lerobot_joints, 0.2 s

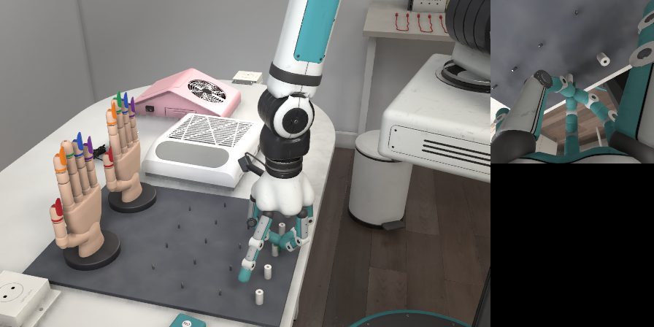R joints -50 33 133 1 13 -147, 291 278 38, 0 0 -100, -96 -27 0, 0, tips 0 -7 133, 112 -37 129, 5 6 135, -5 6 134, -112 -36 129. Torso joints 684. Camera -13 907 598, 44 -74 -50, -86 -51 -1
{"j1.pos": -50.0, "j2.pos": 33.5, "j3.pos": 133.0, "j4.pos": 1.2, "j5.pos": 13.4, "j6.pos": -146.7, "grip.pos": 0, "thumb_x.pos": 0.0, "thumb_y.pos": -7.0, "thumb_z.pos": 133.3, "index_x.pos": 112.3, "index_y.pos": -36.5, "index_z.pos": 129.5, "middle_x.pos": 5.4, "middle_y.pos": 6.1, "middle_z.pos": 134.9, "ring_x.pos": -5.4, "ring_y.pos": 6.0, "ring_z.pos": 134.2, "little_x.pos": -112.2, "little_y.pos": -36.4, "little_z.pos": 129.5, "t1.pos": 683.5}

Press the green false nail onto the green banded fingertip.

{"j1.pos": -50.0, "j2.pos": 33.6, "j3.pos": 132.9, "j4.pos": 1.3, "j5.pos": 13.4, "j6.pos": -146.8, "grip.pos": 0, "thumb_x.pos": 0.0, "thumb_y.pos": -3.6, "thumb_z.pos": 129.6, "index_x.pos": 105.9, "index_y.pos": -34.4, "index_z.pos": 134.7, "middle_x.pos": 2.5, "middle_y.pos": 3.2, "middle_z.pos": 129.8, "ring_x.pos": -3.6, "ring_y.pos": 5.2, "ring_z.pos": 130.6, "little_x.pos": -106.1, "little_y.pos": -34.3, "little_z.pos": 134.6, "t1.pos": 683.5}
